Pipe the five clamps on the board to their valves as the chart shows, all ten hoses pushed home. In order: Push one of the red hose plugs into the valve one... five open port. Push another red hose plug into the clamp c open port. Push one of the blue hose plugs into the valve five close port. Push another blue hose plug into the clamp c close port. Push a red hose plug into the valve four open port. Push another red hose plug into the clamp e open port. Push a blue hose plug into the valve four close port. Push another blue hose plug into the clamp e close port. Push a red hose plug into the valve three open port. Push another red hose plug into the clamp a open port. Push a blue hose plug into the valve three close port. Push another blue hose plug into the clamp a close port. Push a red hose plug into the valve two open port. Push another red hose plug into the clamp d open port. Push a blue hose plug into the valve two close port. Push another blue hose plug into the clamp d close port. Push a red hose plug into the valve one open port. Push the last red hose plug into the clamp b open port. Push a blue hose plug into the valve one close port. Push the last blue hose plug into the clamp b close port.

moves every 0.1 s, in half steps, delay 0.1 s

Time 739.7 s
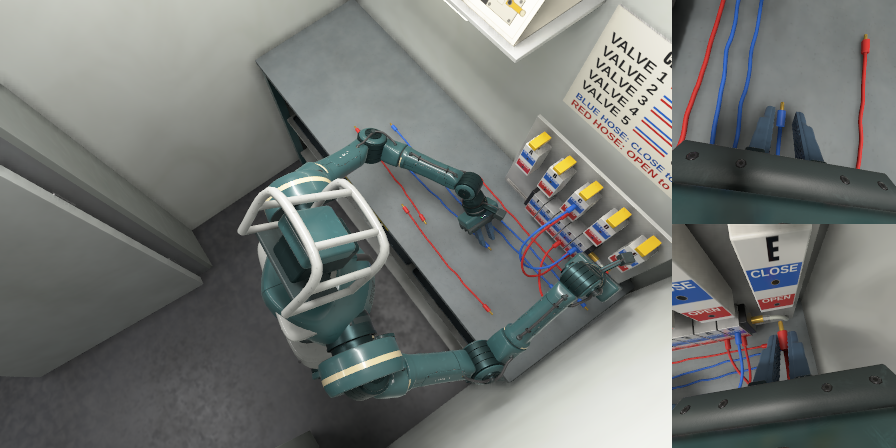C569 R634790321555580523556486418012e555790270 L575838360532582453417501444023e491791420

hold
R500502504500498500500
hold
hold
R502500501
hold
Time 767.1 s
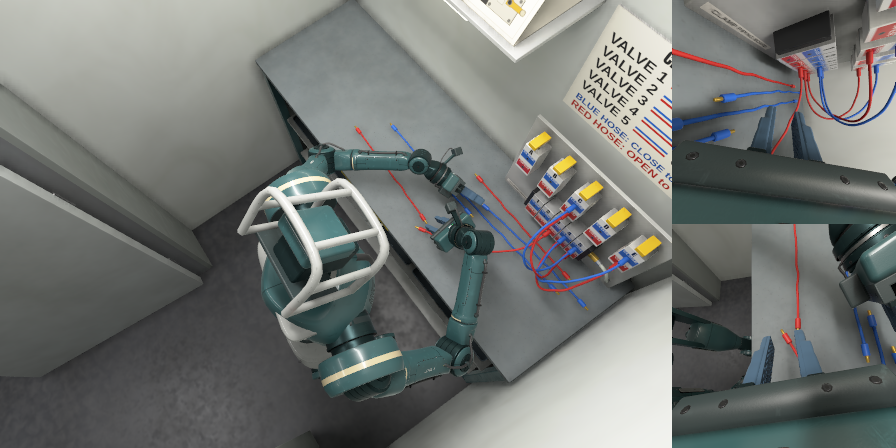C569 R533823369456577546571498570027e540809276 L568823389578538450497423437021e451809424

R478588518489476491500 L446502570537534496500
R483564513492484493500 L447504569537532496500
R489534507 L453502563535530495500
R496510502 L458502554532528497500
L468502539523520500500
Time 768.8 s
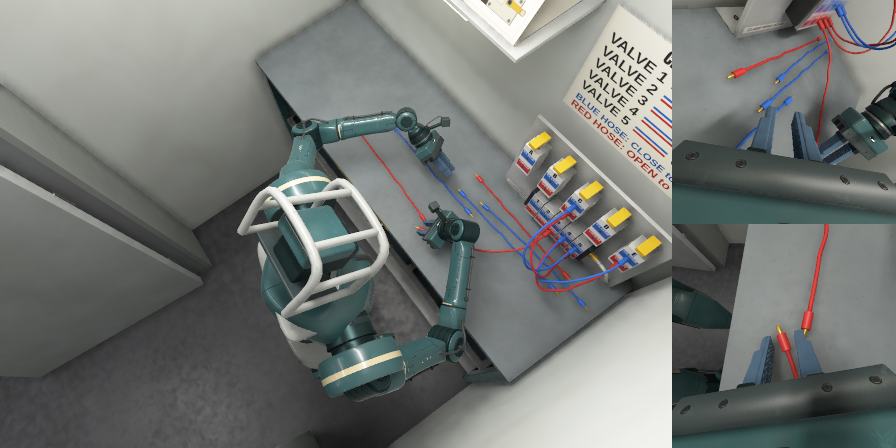C569 R529844373454582535561500580027e536811282 L551824410561557444468453418021e443797433

hold
hold
R498506499498500499473
hold
hold
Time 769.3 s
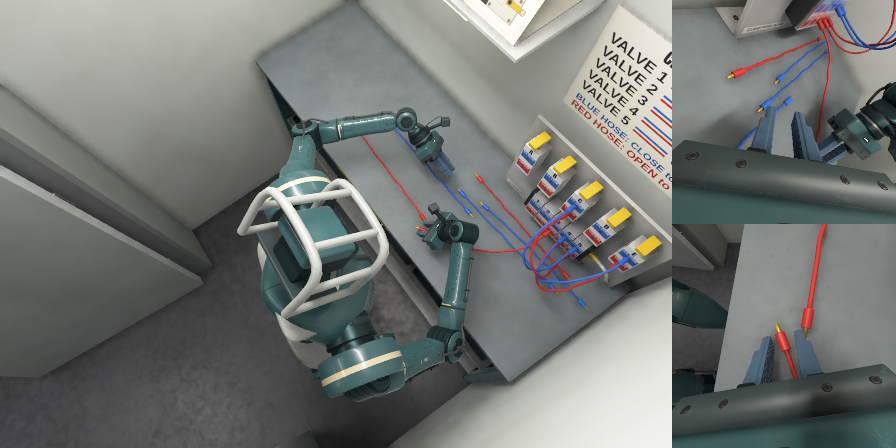C569 R529845373454582535561500580024e535811281 L551824410561556444468453418021e443797433

R501506503
hold
R501506503
hold
hold
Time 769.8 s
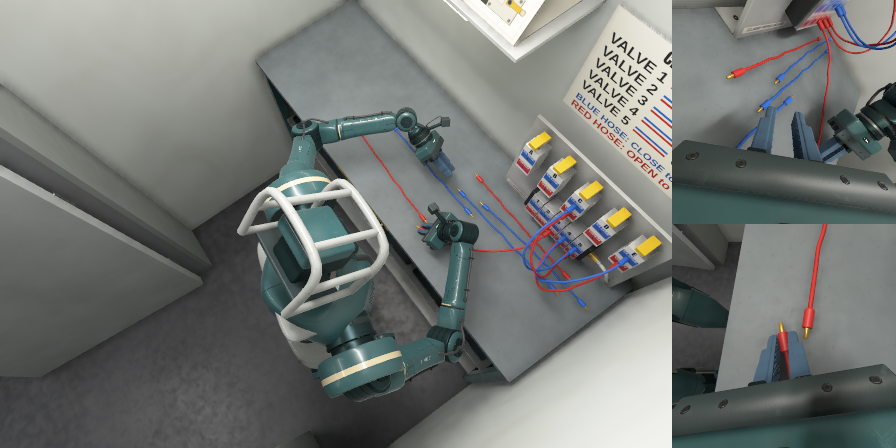C569 R528845373454582535561500580012e536811282 L551824410561556444468453418021e443797433

R501496503
R502484501500502500500
R508466502502508501500
R515454502505518503500
R528446504508528507500
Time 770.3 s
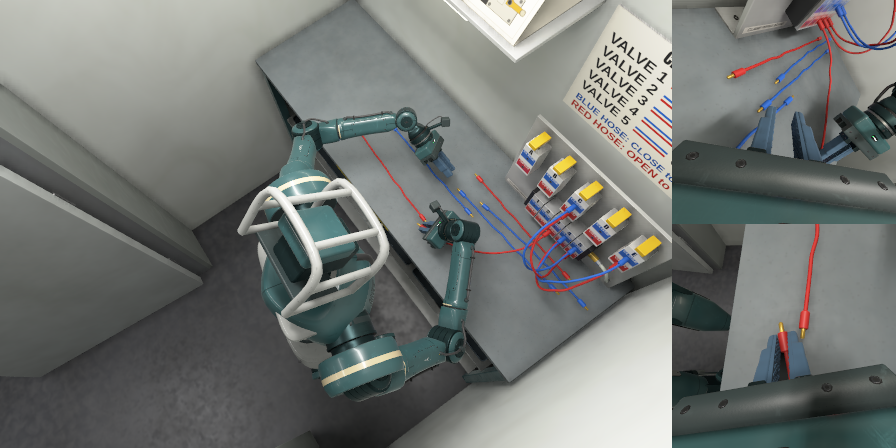C569 R530839373456581539566499575012e537811281 L551824410561556444468453418021e443797433

R536446505508538509500 L502502501502502501500
R543450506508544509500e495512481 L505506499507506500500
R546452508511548509500 L513510494514510499500
R549452507511550509500 L522516490524518498500
R549452507510550510500 L528522488534526497500
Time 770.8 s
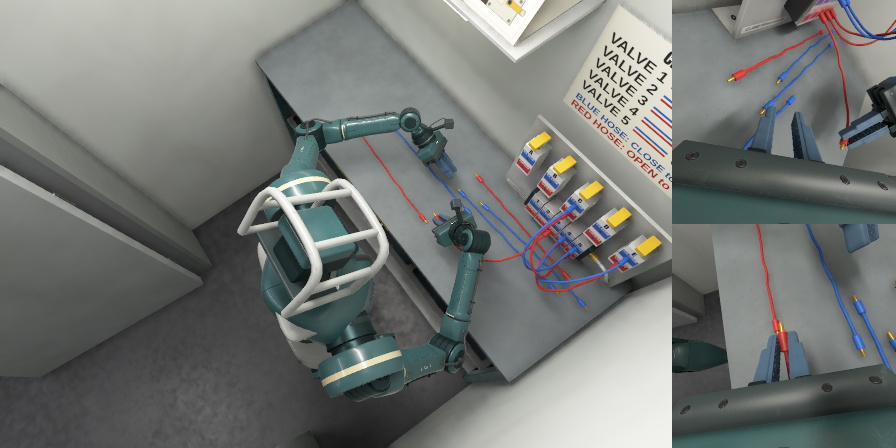C569 R542825375471573562591501541012e536813275 L554826409556562446461463416021e448797433

R549452507512550511500 L530526487539530497500
R547452506513550510500 L533528487539530497500
R548450509508550509500 L536528481539530497500
R550450513504550509500 L538528473536526498500
R551450515500550509500 L546524455526520499500
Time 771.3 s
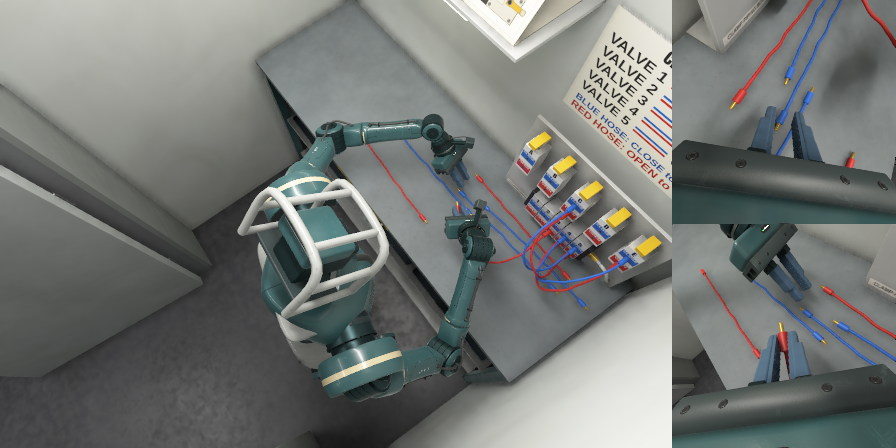C569 R556811377498566575599509495012e535814276 L563834405544579457437493423021e465798430

R551448520498552508500 L555518432517512498500
R552448523495552509500 L561516413510506499500
R553450524492550509500 L562514408
R553450524491550511500 L549508427
R553450524491550511500 L531504453500500500500
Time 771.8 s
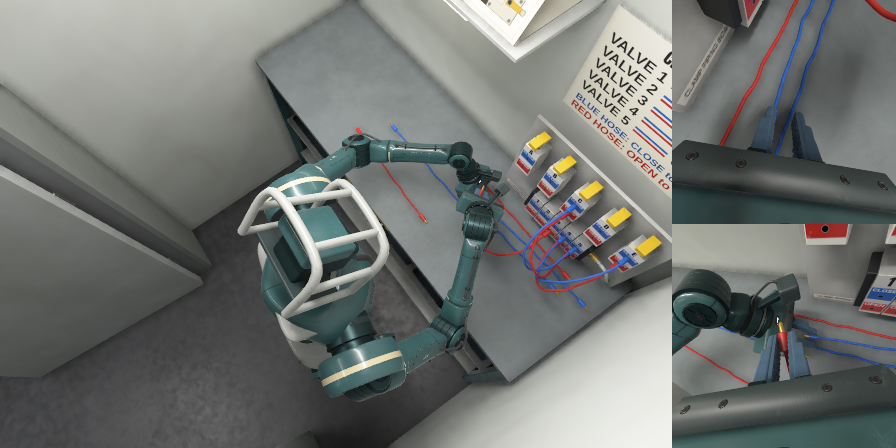C569 R570797384526571565584516449012e538804292 L579838384542582461432500427021e483801419

R555458525490548510500 L515502478
R555468525490544510500e516432553 L504502493
R552482523492534509500e520434534
R546496517496524507500e514450524
R532502512498514503500e509468512
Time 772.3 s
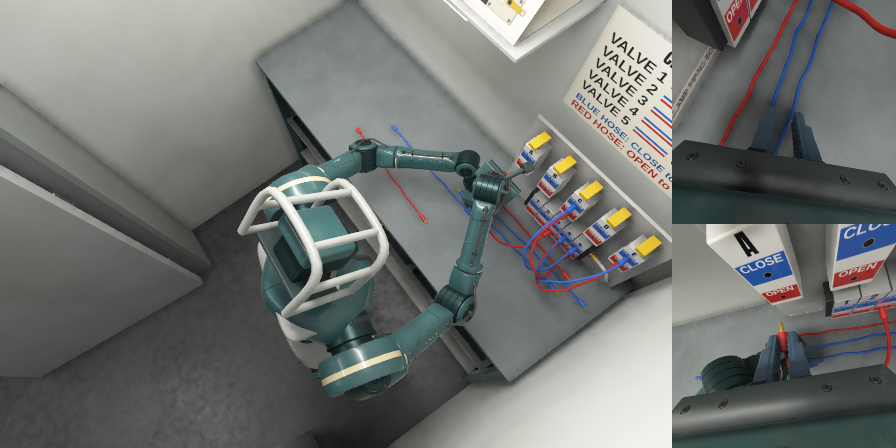C569 R584790390540579547558517421012e542787305 L581839381542582461432500427021e485801417

R518504508499506502500e508480502
hold
R503502499
hold
hold
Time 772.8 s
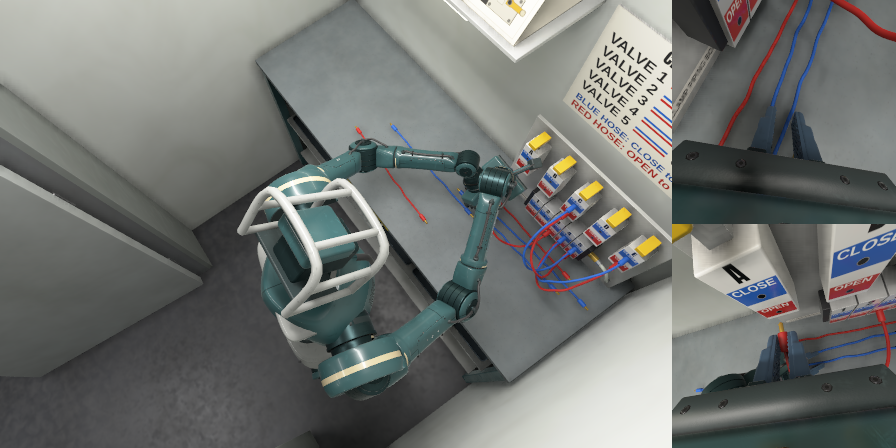C569 R587790391541580545556517419012e543784305 L581839381542582461432500427021e485801417

R509502505
R515504511
R513502510
R509500508
R509500508
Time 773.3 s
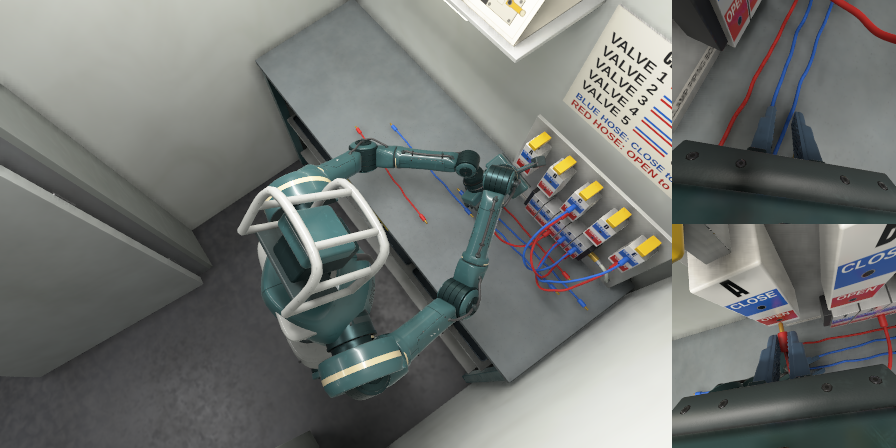C569 R590791393540580545556517419012e543782306 L581839381542582461432500427021e485801417

R511500509 L500502500501502498500
R515500511 L496510495501514498500
R518500513e508478507 L492522491500526500500
R520502514e511476501 L493528492500526500500
R522502515e508478502 L496530495500520500500
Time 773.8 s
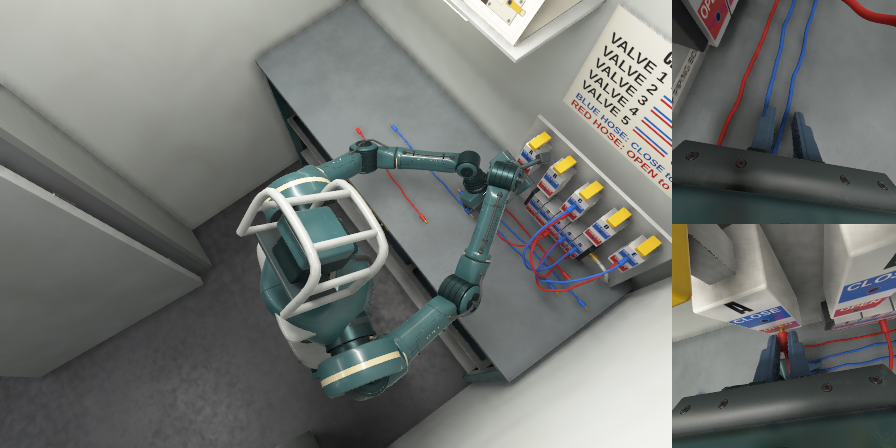C569 R592791394539581544556517419012e544778308 L579842379536582456422501438021e486801416

R520502514 L498528499
R514502508 L500522500
R507502504 L502514501500500500500
R498502499 L503508502500500500485
R497502498
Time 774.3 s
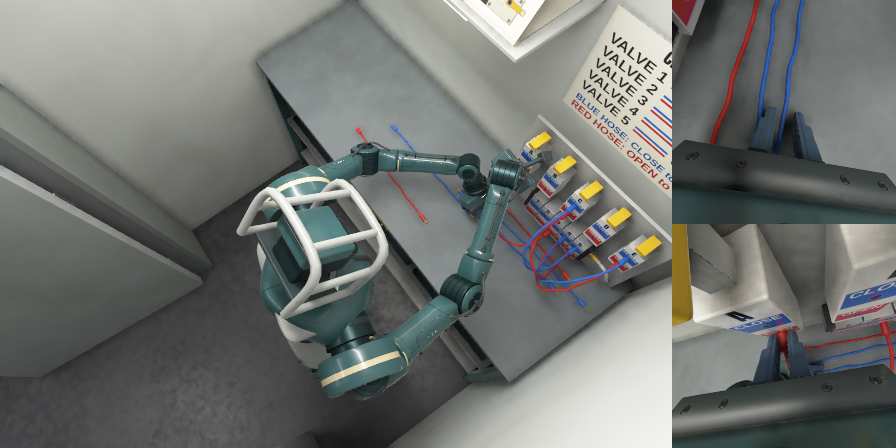C569 R593791395540580545556517419012e545778307 L579846379534582454419500442018e486802414

L501502503500500500500
hold
hold
L499500506
L493496517
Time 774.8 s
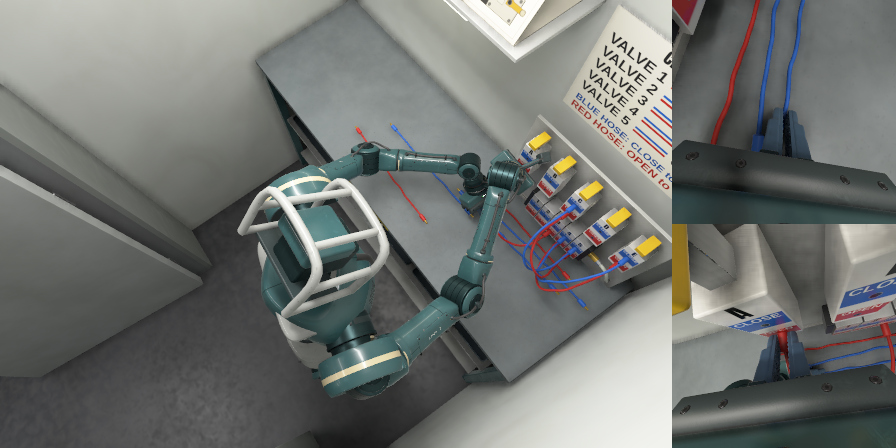C569 R593791395541579545556518419012e545778307 L579846379534582453419500442005e486802415

L483494534
L476492551
L466494571
L457498584500502500500
L455498592
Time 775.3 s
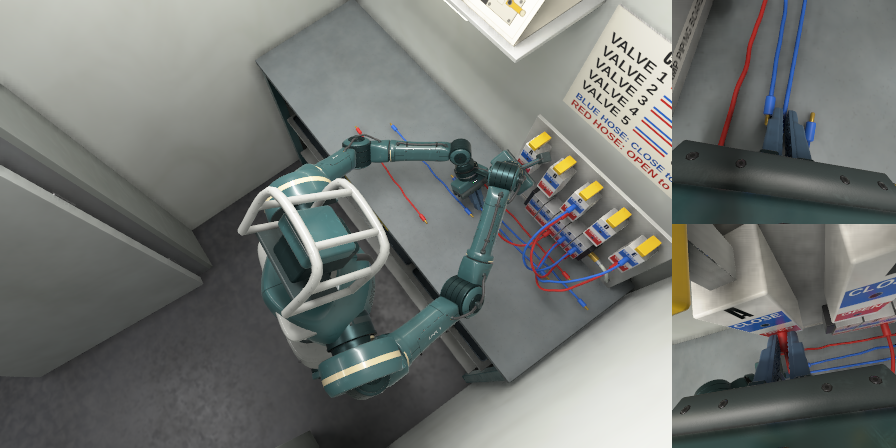C569 R593791395541579545556518419012e545778306 L571845395534582454419500442005e477800422

L455500594
L454500596
L453500595
L454500593
L455500594
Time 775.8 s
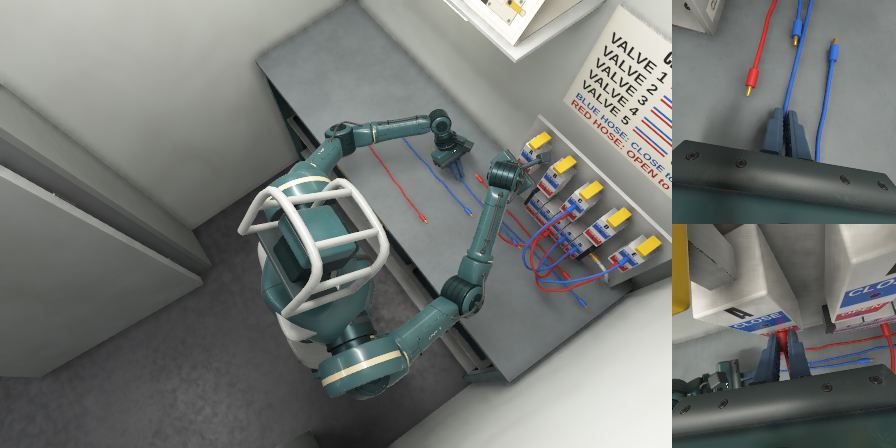C569 R593791395541579545556518419012e545778306 L558845421533582453418500442005e466797430

L456502590500502500500
L460502583
L469502565
L478502547e494486510
L488504525
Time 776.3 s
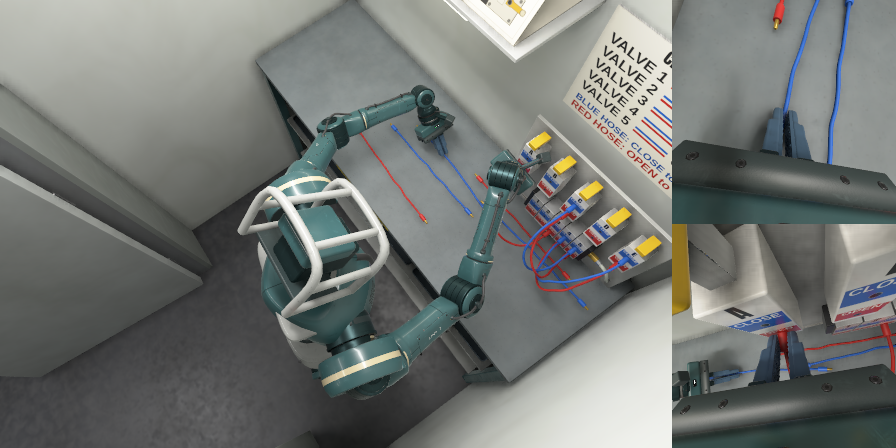C569 R593791395541579545556518419012e545778306 L548846441533582453418500443005e463793434

L495504509500500500517
hold
L500500500
hold
L500498500
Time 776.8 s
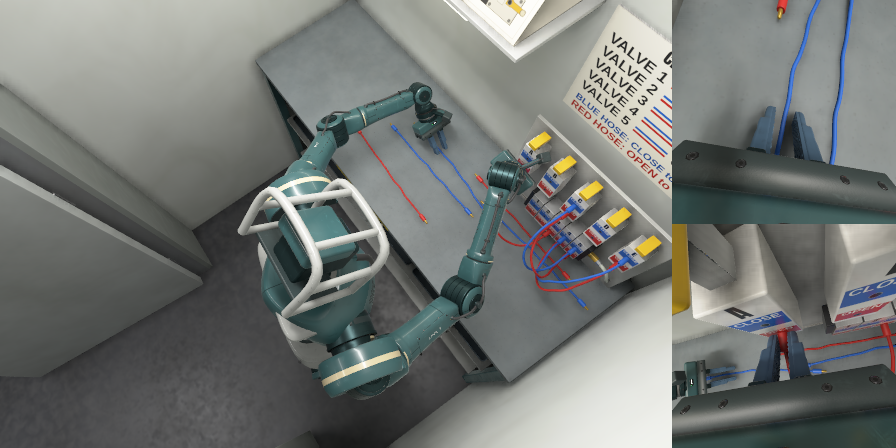C569 R593791395541579545556518419012e545778307 L547846442533582453418500443022e463792434

L498490499
L499480497
L506470490
L516462477
L530470452
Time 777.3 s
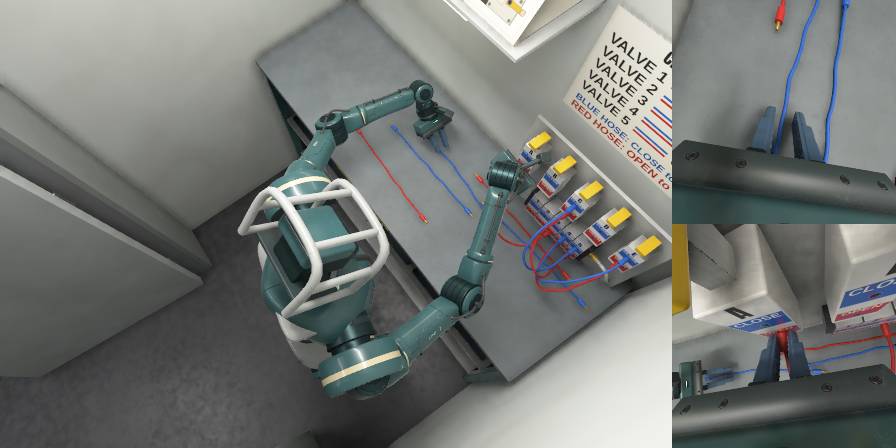C569 R593791395541579545556518419012e545778307 L549840440533582453418500443022e462791435

L544482426500502500500
L557490408500504500500
L562496400
L564498396500502500500
L564498396500504500500
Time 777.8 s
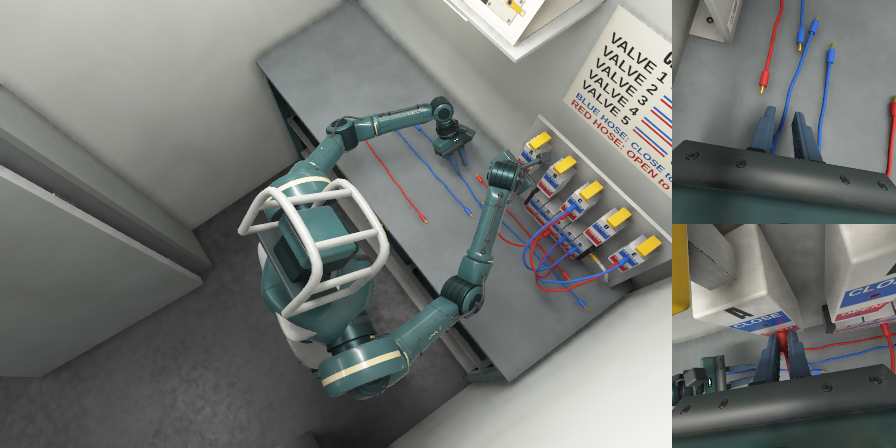C569 R593791395541579545556518419012e545778307 L564837415532582452417500445022e473795429

L564498396e559504465
L563498398500502500500e560502460
L558496402
L554496409501502498500
L541498432
